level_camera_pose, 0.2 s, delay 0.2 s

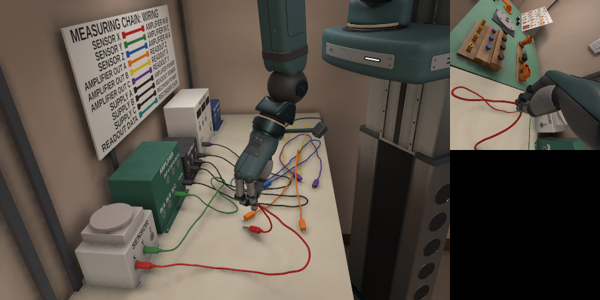R 17 393 561, -11 99 9, -66 0 -76, 0, tips 15 43 124, 24 49 125, 6 47 125. Base. Camera 567, -4 44 90, 100 9 0
R504598390489599509434500424000t500500500i500500500m500500500 B500500500

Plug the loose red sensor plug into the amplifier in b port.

R509608383489599508440500420000t505537478i493481491m497482488
